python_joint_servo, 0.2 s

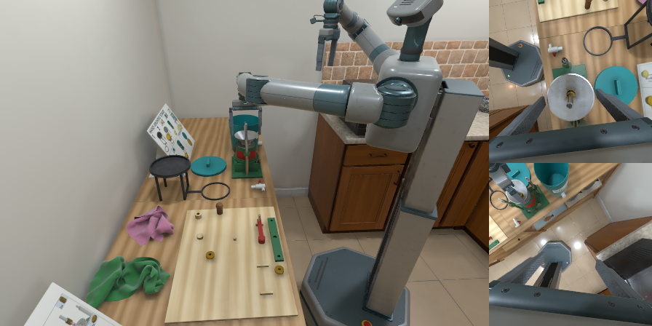R joints 121 55 -79 126 -53 108 -91, 396 -275 514, 0 0 -100, -19 -98 0, 128. L joints 91 4 -98 63 -86 92 -2, 686 9 212, -9 14 -99, 86 51 -1, 128. Torso joints 845. Base. Camera 93 1114 771, 41 -76 -51, -88 -47 -1
right.servo_j([2.109, 0.967, -1.371, 2.193, -0.926, 1.884, -1.591])
right.gripper.move(0.128)
left.servo_j([1.581, 0.078, -1.718, 1.097, -1.497, 1.613, -0.027])
left.gripper.move(0.128)
torso.move(0.845)
base.move(0.000, 0.000, 0.000)

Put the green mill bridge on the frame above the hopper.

right.servo_j([2.110, 0.964, -1.371, 2.193, -0.925, 1.883, -1.588])
left.servo_j([1.614, 0.183, -1.704, 1.280, -1.484, 1.619, 0.049])
